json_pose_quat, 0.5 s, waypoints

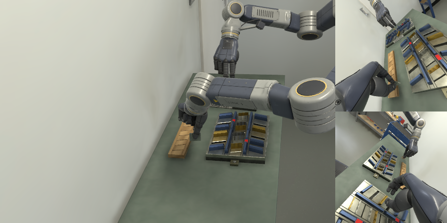R 516 -168 103, 0 0 -100, 9 100 0, 16, tips 15 31 125, 24 62 125, 6 62 125, -10 40 66, -22 39 60. L 575 180 76, 16 -3 -99, -29 95 -8, 0, tips 15 -42 124, 16 -54 126, 6 -44 66, -10 -40 58, -21 -41 53. Base. Camera 305 1344 759, 26 -85 -45, -97 -25 -8
{"right": {"position": [0.516, -0.168, 0.103], "rotation": [0.001, -0.043, -0.999, 0.001], "gripper": 0.016, "thumb": [0.015, 0.031, 0.125], "index": [0.024, 0.062, 0.125], "middle": [0.006, 0.062, 0.125], "ring": [-0.010, 0.040, 0.066], "little": [-0.022, 0.039, 0.060]}, "left": {"position": [0.575, 0.180, 0.076], "rotation": [0.079, -0.150, 0.985, -0.027], "gripper": 0.000, "thumb": [0.015, -0.042, 0.124], "index": [0.016, -0.054, 0.126], "middle": [0.006, -0.044, 0.066], "ring": [-0.010, -0.040, 0.058], "little": [-0.021, -0.041, 0.053]}, "base": [0.000, 0.000, 0.000]}

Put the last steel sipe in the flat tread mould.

{"right": {"position": [0.517, -0.168, 0.103], "index": [0.024, 0.061, 0.125], "middle": [0.006, 0.061, 0.126], "little": [-0.021, 0.039, 0.060]}, "left": {"position": [0.564, 0.180, 0.075], "rotation": [0.078, -0.152, 0.985, -0.028], "thumb": [0.016, -0.053, 0.120], "index": [0.019, -0.043, 0.121], "middle": [0.006, -0.044, 0.064], "ring": [-0.010, -0.042, 0.056], "little": [-0.021, -0.042, 0.051]}}
